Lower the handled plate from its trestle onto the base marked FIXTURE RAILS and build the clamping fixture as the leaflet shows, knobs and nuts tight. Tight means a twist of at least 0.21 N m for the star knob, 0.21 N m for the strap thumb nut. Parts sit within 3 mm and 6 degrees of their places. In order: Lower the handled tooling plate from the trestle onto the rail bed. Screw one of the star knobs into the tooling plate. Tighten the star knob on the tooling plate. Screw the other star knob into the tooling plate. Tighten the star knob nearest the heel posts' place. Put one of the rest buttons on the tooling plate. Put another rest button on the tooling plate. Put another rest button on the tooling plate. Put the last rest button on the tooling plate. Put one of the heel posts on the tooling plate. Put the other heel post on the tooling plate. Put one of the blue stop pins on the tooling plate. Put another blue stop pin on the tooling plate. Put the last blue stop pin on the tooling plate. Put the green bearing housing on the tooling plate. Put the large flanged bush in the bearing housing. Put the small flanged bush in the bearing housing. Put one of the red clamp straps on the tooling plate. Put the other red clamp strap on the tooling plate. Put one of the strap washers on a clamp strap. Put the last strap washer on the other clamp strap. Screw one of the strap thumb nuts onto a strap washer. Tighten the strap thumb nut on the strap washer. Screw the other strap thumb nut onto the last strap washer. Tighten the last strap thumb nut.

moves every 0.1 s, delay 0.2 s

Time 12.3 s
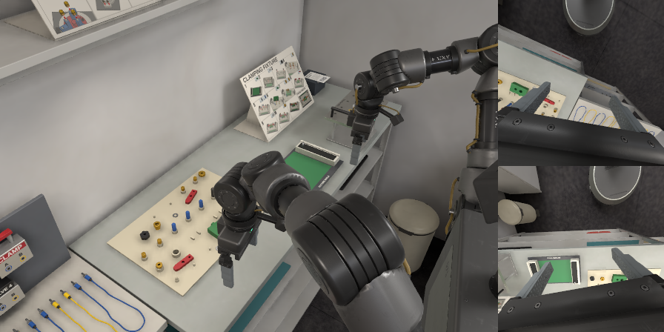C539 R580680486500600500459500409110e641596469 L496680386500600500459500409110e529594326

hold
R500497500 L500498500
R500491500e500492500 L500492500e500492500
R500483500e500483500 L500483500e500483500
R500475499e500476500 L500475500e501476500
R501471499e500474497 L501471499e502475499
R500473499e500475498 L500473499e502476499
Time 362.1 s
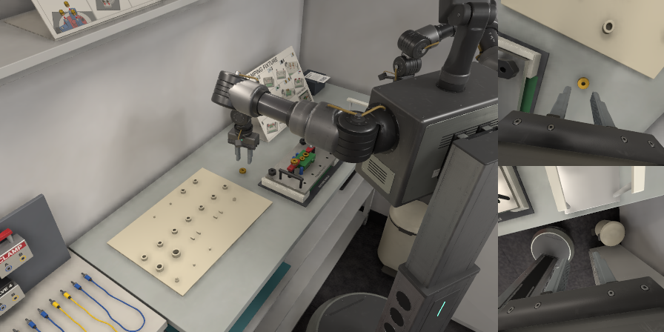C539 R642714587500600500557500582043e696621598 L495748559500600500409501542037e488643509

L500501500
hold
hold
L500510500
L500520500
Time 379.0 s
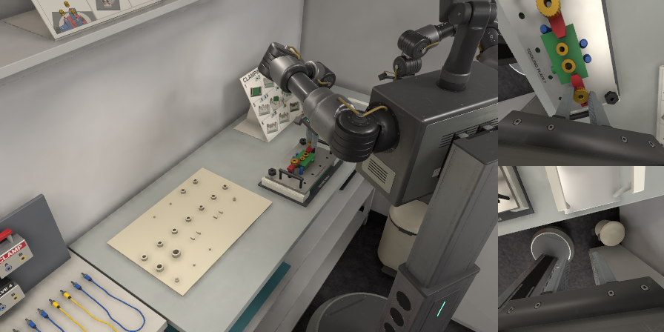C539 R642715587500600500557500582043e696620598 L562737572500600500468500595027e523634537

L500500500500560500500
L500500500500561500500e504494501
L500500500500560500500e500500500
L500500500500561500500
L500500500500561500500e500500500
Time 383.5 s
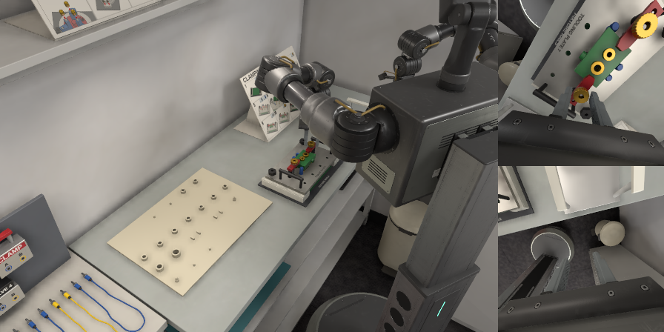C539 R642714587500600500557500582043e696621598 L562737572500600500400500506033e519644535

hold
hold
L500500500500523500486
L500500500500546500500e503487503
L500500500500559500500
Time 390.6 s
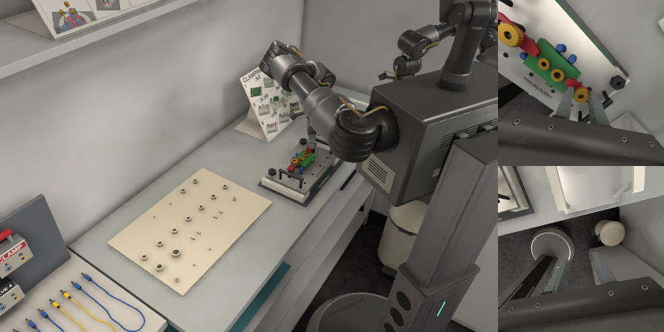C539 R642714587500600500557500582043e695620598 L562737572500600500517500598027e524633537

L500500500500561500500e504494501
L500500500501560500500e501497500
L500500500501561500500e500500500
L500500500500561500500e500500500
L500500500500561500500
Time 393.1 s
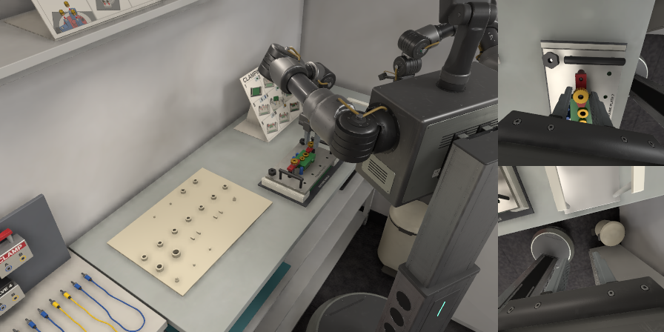C539 R642714587500600500557500582043e696620598 L562737572500600500576500434033e523636537

L500500500500453500486
L500500499500487500500
L500500500500525500500
L500500500500548500500
L500500500500554500500
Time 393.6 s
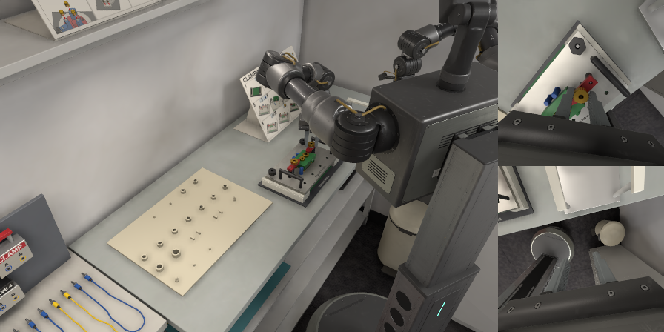C539 R642715587500600500557500582043e696620598 L562737572500600500599500487027e521640536

L500500500500554500500
L500500500500554500500
L500500500500554500500e507484502
L500500500501554500500
L500499500500553500500
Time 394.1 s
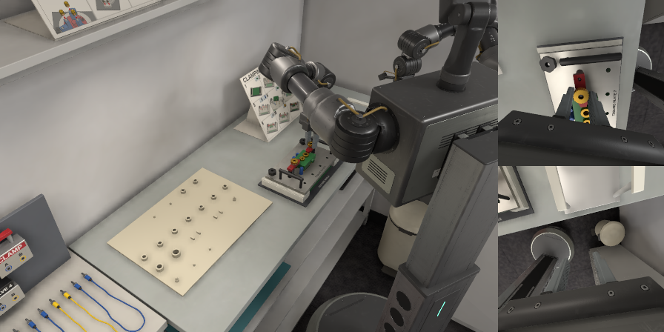C539 R642714587500600500557500582043e695620598 L562737572500600500552500414027e523635537

L499499500500549500500
L500499500500533500500
L500499500500516500500
hold
hold
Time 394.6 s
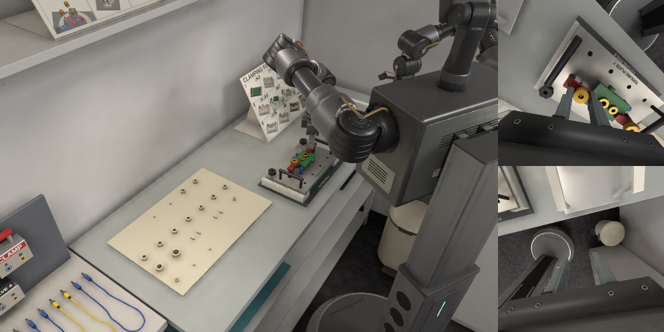C539 R642714587500600500557500582043e695620598 L562737572500600500480500402028e527629538

hold
L500500500500510500500
L500500500500519500500
L500500500500517500500
L500499500500508500500
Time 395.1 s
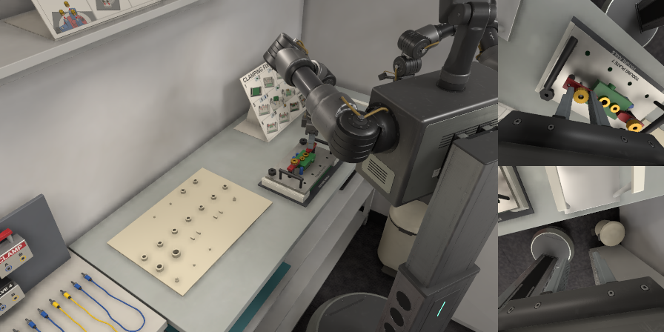C539 R642714587500600500557500582043e695620598 L562737572500600500471500404028e527629538

hold
L500499500500501500490
hold
hold
hold
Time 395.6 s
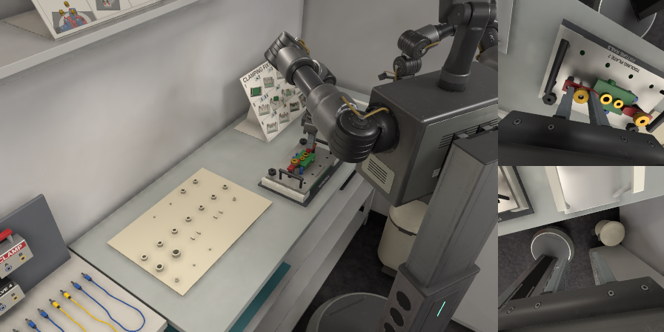C539 R642714587500600500557500582043e696620598 L562737572500600500460500408027e528628538

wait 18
L500499500500500500515
L500499500500500500507
hold
hold
hold
L499494499
L499485499500500500504
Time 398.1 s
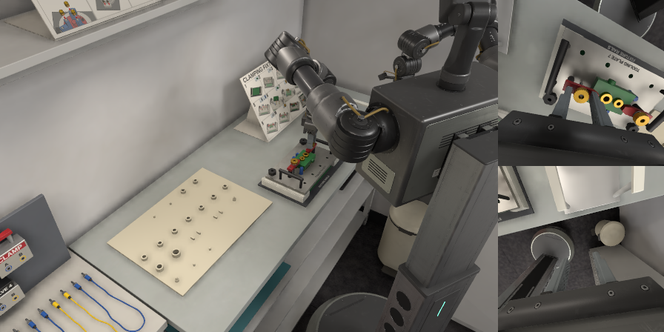C539 R642714587500600500557500582043e695620598 L562737572500600500460500408034e528627538

L500473497
L501464493500500500513
L502459488
L502459482500500500509e493464485
L502461478
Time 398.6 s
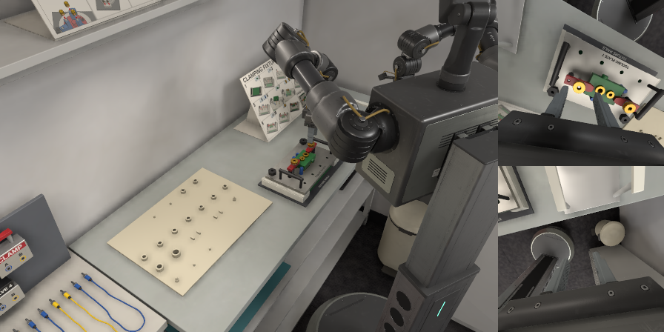C539 R642715587500600500557500582043e695620598 L562726570500600500460500408047e527620536

L502463477500500500504
L502469481
L501478485
L501487491
hold
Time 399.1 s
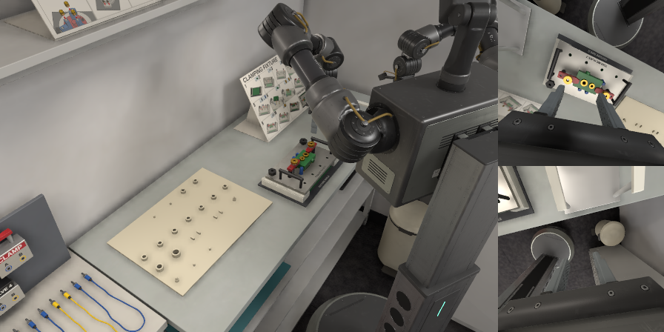C539 R642714587500600500557500582043e696620598 L563708560500600501460501408060e523604528

L500499499499500500500
hold
hold
hold
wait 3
L500501500
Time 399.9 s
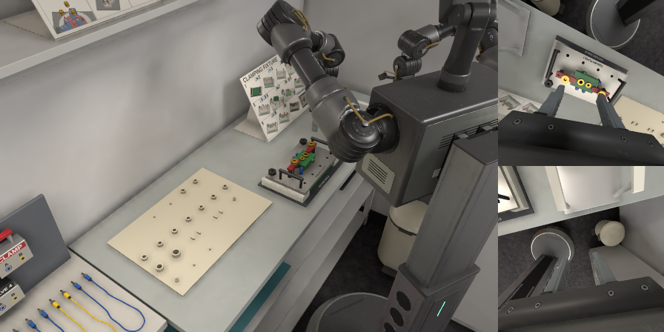C539 R642714587500600500557500582043e696620598 L563706559500600500460500408060e522602526

hold
hold
hold
hold
hold
hold
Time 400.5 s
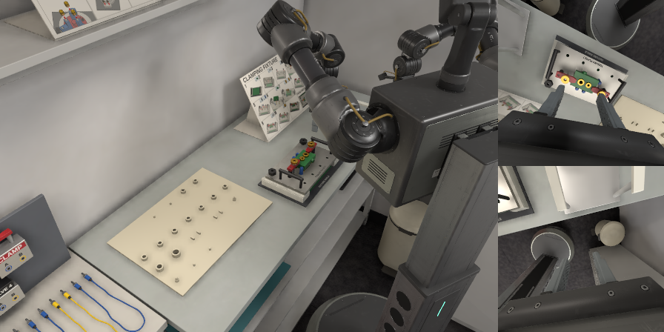C539 R642714587500600500557500582043e696620598 L563706559500600500460500408060e522602526

hold
hold
hold
hold
hold
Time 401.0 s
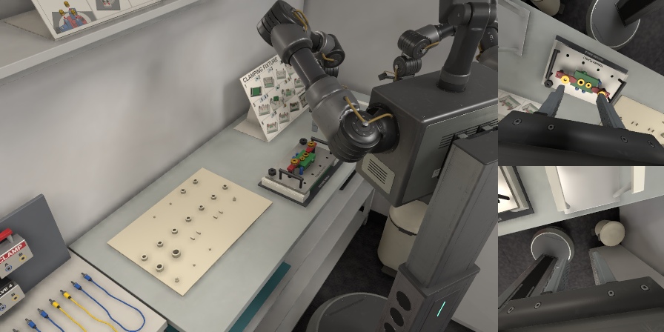C539 R642714587500600500557500582043e696620598 L563706559500600500460500408060e522602526

done
